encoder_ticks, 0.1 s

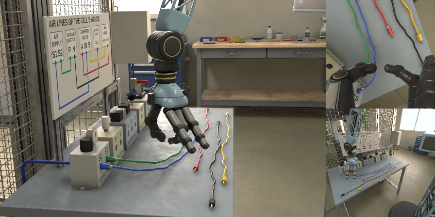R joints -20 68 1 90 -1 22 -105, 711 248 108, 0 1 -100, -59 81 1, 18, tips 0 -22 158, 30 120 161, 0 19 160, -30 125 157. Torso joints 863. Base. Camera 873 1393 493, -13 -96 -24, -99 14 -2
1821,2817,2058,3069,2037,2302,854,18,0,-22,158,30,120,161,0,19,160,-30,125,157,863,0,0,2048

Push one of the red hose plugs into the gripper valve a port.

1844,2815,2091,3149,1945,2235,733,18,0,-22,157,30,123,158,0,20,160,-30,124,157,863,0,0,2048
